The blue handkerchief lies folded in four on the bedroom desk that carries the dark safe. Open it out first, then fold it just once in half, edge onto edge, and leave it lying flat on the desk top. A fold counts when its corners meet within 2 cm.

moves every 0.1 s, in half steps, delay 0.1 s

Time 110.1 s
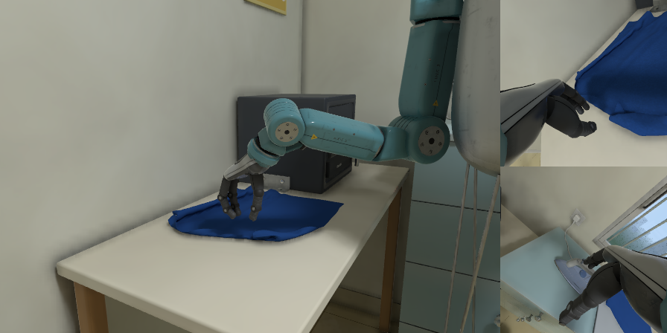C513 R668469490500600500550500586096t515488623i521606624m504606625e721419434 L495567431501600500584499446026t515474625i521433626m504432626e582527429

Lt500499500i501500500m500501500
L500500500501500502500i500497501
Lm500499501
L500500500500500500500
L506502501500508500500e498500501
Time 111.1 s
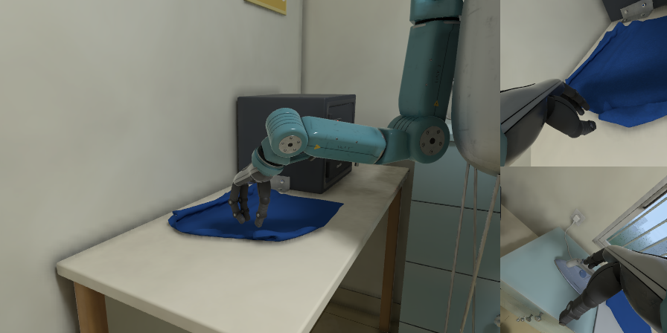C513 R668469490500600500551500586096t515488623i521606624m504606625e721419434 L500570433500600500569500428024t515472625i521433625m504434625e582527431

L518520505500532500500e492498491
L513526505502522499500e497498495
L509532506502514499500
L505536504500510500500
L504528502500506500500
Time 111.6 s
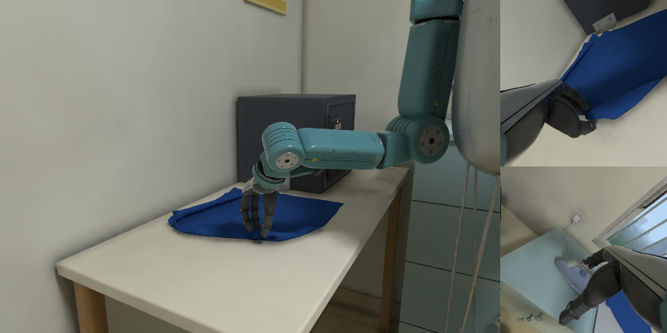C513 R668469490500600500550500586096t515488623i521606624m504606625e721419434 L503577434500600500551500414024t515472625i521433625m504434625e581527428

L501514502
L500504500
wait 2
Lt500496500i500503500m500503500
Lt500494500i500505500m500505500
Lt500494500i500505500m500505500
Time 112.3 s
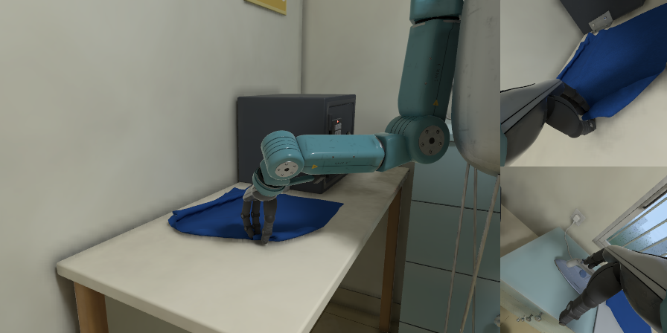C513 R668469490500600500551500586096t515488623i521606624m504606625e721419434 L503580434500600500550500413022t515472625i521434625m504434625e581527428

Lt500495500i500506500m500505500
Lt500495500i500506500m500505500
Lt500495500i500506500m500505500
Lt500495500i500506500m500505500
Lt500495500i500506500m500505500
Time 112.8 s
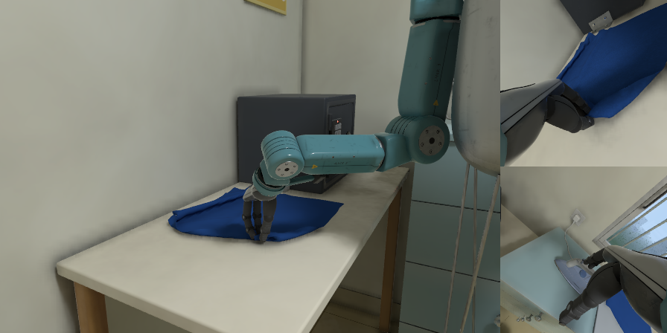C513 R668469490500600500550500586096t515488623i521606624m504606625e721419434 L503580434500600500550500413006t515463625i521443626m504442625e581527428

Lt500495500i500507500m500505500
Lt500494500i500507499m500506500
Lt500493499i500507498m500506499
Lt500495498i500505498m500502499
Lt501490497i499508498m500503498
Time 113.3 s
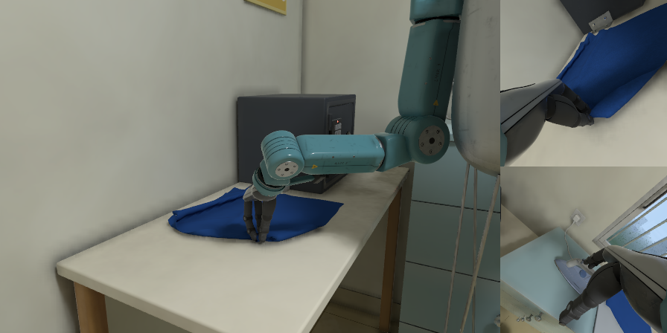C513 R668469490500600500550500586096t515488623i521606624m504606625e721419434 L503580434500600500550500413000t515462626i522448626m504448627e581527428

Lt501486495i499510496m500504497
Lt502483494i499510496m501505497
Lm501505498
Lt501484495
hold
hold
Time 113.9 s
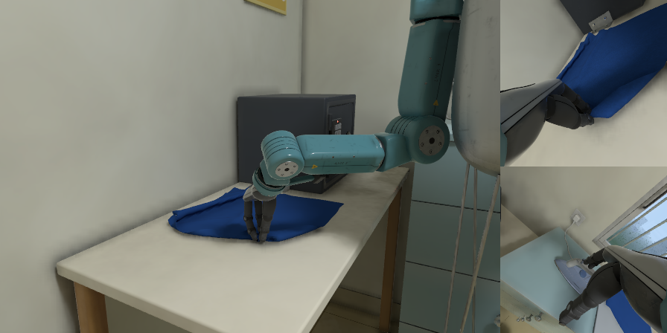C513 R668469490500600500550500586096t515488623i521606624m504606625e721419434 L503580434500600500550500413000t515461626i523449626m504449626e581527428

hold
L503490493500488500500e509502520
L505478487500474500500e517504532
L509474484500468500500e520502540
L509474482500468500500e521500534
L508474483499468498500e520500530
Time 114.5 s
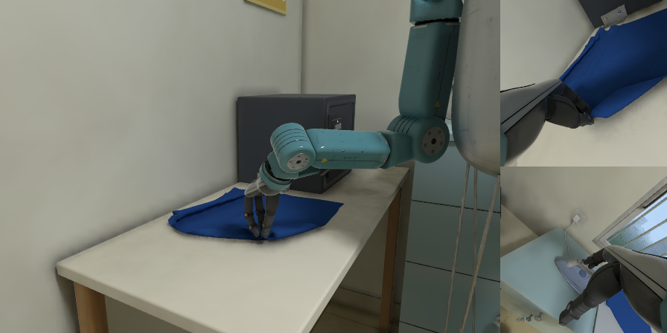C513 R668469490500600500551500586096t515488623i521606624m504606625e721419434 L505576431500600500564500423000t515461626i523448626m504449626e584528433

L508476483497470499500e519500524
L505486489498480501500
L502494496
hold
hold
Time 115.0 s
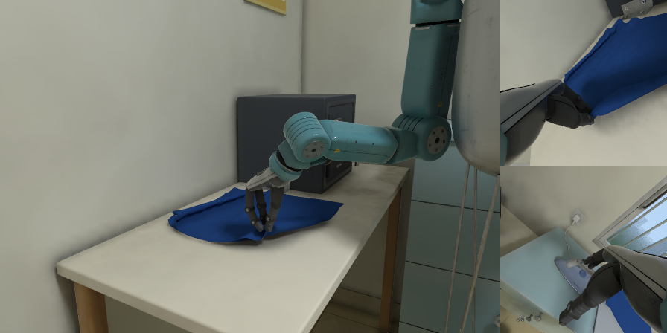C513 R668469490500600500550500586096t515488623i521606624m504606625e721419434 L506572429500600500576500435000t515461626i523448626m504449626e587528438

hold
hold
hold
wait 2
L503500493500486500500
L504500488500470500500
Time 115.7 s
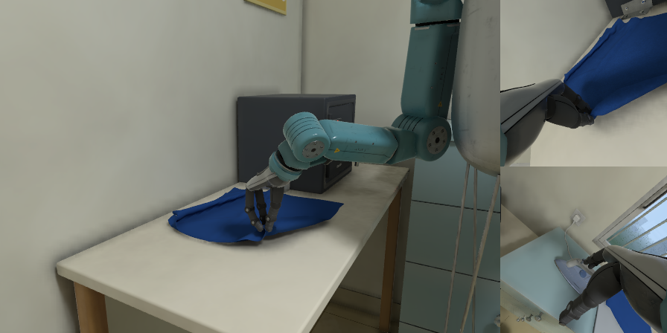C513 R668469490500600500550500586096t515488623i521606624m504606625e721419434 L506572429500600500576500435000t515461626i523448626m504449626e587528438

L506498484500462500500
L506498484500462500500e523498516
L506498484500462500500e526498509
L506500484500464500500e526498509
L506498484500464500500e521496513
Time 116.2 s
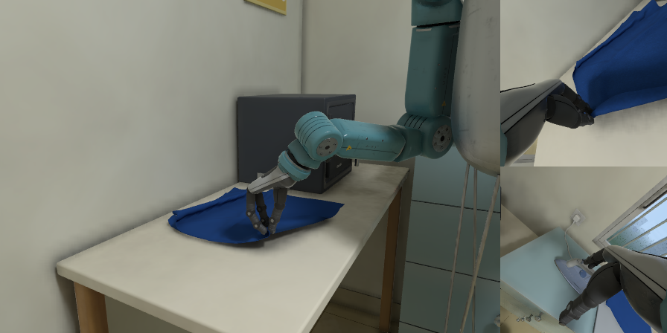C513 R668469490500600500551500586096t515488623i521606624m504606625e721419434 L507571425500600500592500461000t515461626i523448626m504449626e592527443

L506498484500462500500e520496515
L506500484500462500500e518494516
L506500484499462498500e515494519
L506498484499462498500e512494518
L506498484500464500500e509496520
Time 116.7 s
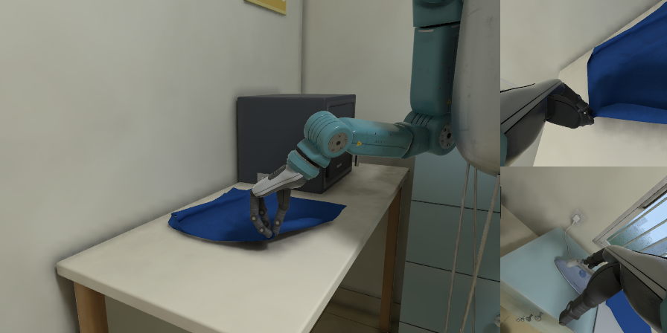C513 R668469490500600500551500586096t515488623i521606624m504606625e721419434 L509571420500600500600500494000t515461626i523448626m504449626e597526446

L506500484498464501500e507496522
L506500484498462501500e504494524
L506502484500462500500e501494523
L506502484500464500500e499494523
L506504484499464498500e496496519
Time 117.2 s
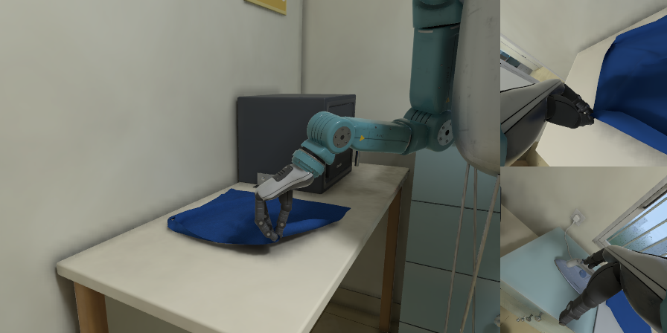C513 R668469490500600500550500586096t515488623i521606624m504606625e721419434 L511571416500600500596500527000t515461626i523448626m504449626e599525452

L507506481497464499500e497496514
L509512474500468500500e501500502
L511516471500472500500e505502489
L514520467499474498500e505504482
L512522468499476498500e505504482
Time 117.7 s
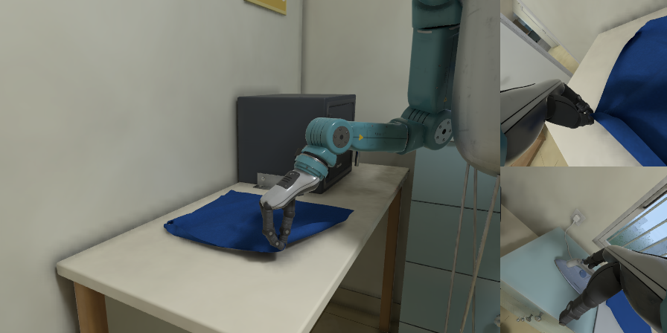C513 R668469490500600500550500586096t515488623i521606624m504606625e721419434 L513573410500600500584500554000t515461626i523449626m504449626e599524454

L510524469498476501500e502504482
L510522472498476501500e502504484
L508514483
L503506493500494500500
hold
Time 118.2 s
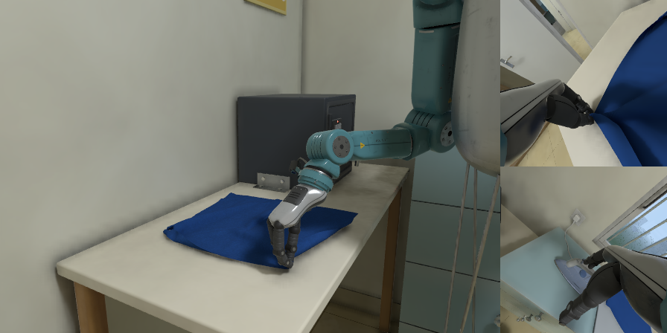C513 R668469490500600500550500586096t515488623i521606624m504606625e721419434 L515579403500600500572500570000t515461626i523449626m504449626e599525450

hold
hold
hold
Lt501487496i498508497m500502498
Lt500498498i498498499m500494499
Lt500510499i499484501m500485500
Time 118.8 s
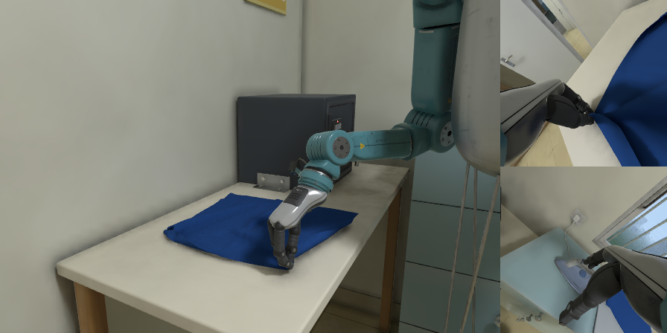C513 R668469490500600500550500586096t515488623i521606624m504606625e721419434 L515579403500600500571500570000t515461626i523448626m504448626e599525450

Lt500515499i499482500m500485500
Lt500515499i499485499m500487500
Lt500508500i500494499m500494500
hold
hold
